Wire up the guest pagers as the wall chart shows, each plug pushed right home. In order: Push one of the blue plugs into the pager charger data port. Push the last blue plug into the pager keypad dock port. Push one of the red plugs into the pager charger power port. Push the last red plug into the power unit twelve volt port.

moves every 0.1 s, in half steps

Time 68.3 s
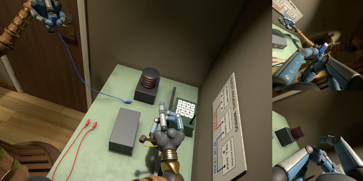C546 R548644367494479597591459497000t500535615i522500679m500493639r478500679e453633277 L429592423548496412514402512000t500466614i510501677m500508640r490502677e337650417

L484462463490516495500
L488470472492512495500
Rt500499504m500494491 L490480483495508496500
L492490491
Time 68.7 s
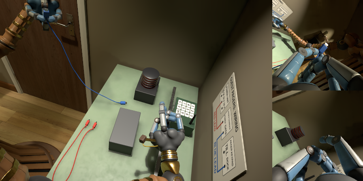C546 R548644367494479597591460497000t500535615i522500679m500493640r478500679e453633277 L426586416540490409512402516000t500466614i510501677m500508639r490502677e338650417

hold
Rt500499505
Rt500499506
Rm500494491
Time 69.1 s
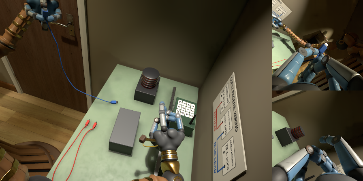C546 R548644367494479598591460497000t500535615i522500679m500493639r478500679e453633277 L426585415539489409512402517000t500466614i510501677m500508640r490502677e338650417

Rt500500507
Rm500494491
hold
Rt500499504m500494491
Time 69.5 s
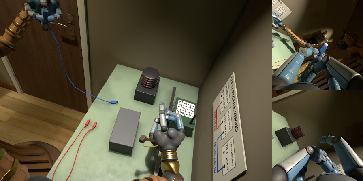C546 R548644367494479598591460497000t500535615i522500679m500493640r478500679e453633277 L426585415539489409512402517000t500466614i510501677m500508639r490502677e338650417

R496498509499500498500t500498504 L509504506500498500500
R495498522497498495500 L526514512503496501500
R493496535493498492500t500499505 L545524520505492501500
R493496546491498489500m500494491 L559530525505486501500
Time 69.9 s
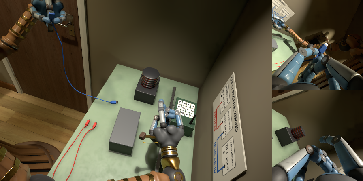C546 R547644372492481598590456499000t500534614i522500679m500493639r478500679e454632278 L432589418542491410512402515000t500466614i510501677m500508640r490502677e342650417

R490496553487498487500t500500507e514492503 L564534529508482505500
R488494554485498483500e516490500 L566538532510480505500
R490494553483496480500 L568536531511476507500
R491494555480494479500 L568536531513472511500
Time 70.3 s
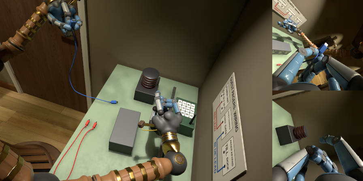C546 R545644384488493599584446507000t500535615i522500679m500493640r478500679e457630279 L448597425555498416514402511000t500466614i510501677m500508639r490502677e348650417

R493494554478492476500t500499504m500494491 L568536531516472514500
R493494554477492474500 L567536529515472517500
R491494555476490472500e542470500 L566540528516470518500
R489494556477486470500t500499505e550462502 L565544526518470522500e530498491
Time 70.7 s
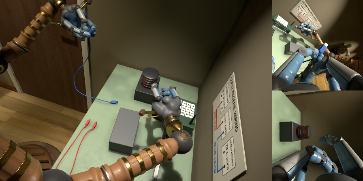C546 R544644396481513597570433523000t500535615i522500679m500493640r478500679e465625279 L465607432569514429524403504000t500466614i510501677m500508640r490502677e353649417

R492492556477486470500t500499506 L561548526518472526500
R492494556475484471500m500494491 L557554524520472530500
R492494556475482471500t500500507 L551562523521474531500
R492494556475482471500m500494491 L544566518521478531500
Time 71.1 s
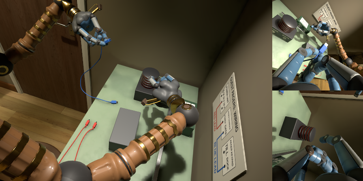C546 R543644409474535590549425543000t500535615i522500679m500493639r478500679e477616282 L479620437575539447544410497000t500466614i510501677m500508640r490502677e361648415

R491494555479480473500e558444535 L535570516521480531500
R490494553480480475500t500499504m500494491e557444540 L532574514523482530500
R492494552481482476500t500498504e551446546 L529578513523486530500
R492496552483482480500 L527580509523490530500
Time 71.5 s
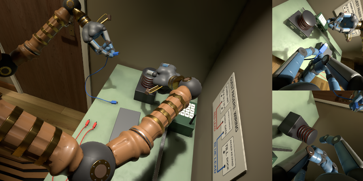C546 R541644419470552580529425559000t500535615i522500679m500493640r478500679e488604290 L486635440570560461562422491000t500466614i510502677m500508639r490502677e366647413

R492496552484482482500t500499505 L527580509524492528500
R491496555485484483500m500494491 L527578509523492526500
R491496555486486485500t500500507 L527578509521494523500
R489496551488486488500 L528578511520496518500
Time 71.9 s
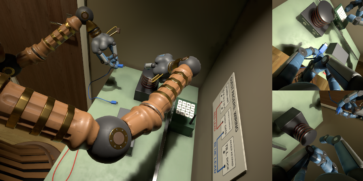C546 R540644430468565569510430570000t500535614i522500679m500492639r478500679e496595303 L493654443557578475577438484000t500466614i510501677m500508640r490502677e373645411

R490498546490488492500m500494491 L525574511518498517500
R493498542493492492500m500494491e515468556 L522566510514498512500
R493498535496494493500t500499504m500494491 L517554508510498508500
R495496526497496495500 L511540507509498506500
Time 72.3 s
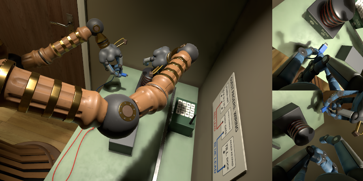C546 R539644440466571562499434575000t500535615i522500679m500493640r478500679e499589314 L498671446548586485583450478000t500466614i510501677m500508639r490502677e377644411

R493496516 L505522504
R496496505499500498500t500499505
Rt500499506
Rm500494491
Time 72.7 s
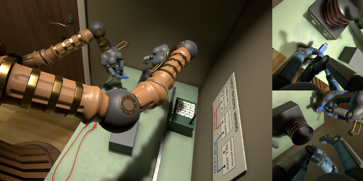C546 R538644443466572560497435576000t500535615i522500679m500493640r478500679e499588316 L500675446546588487585452477000t500466614i510502677m500508640r490502677e377644410

Rt500500507
Rm500494491 L498500501
hold
Rt500499504m500494491
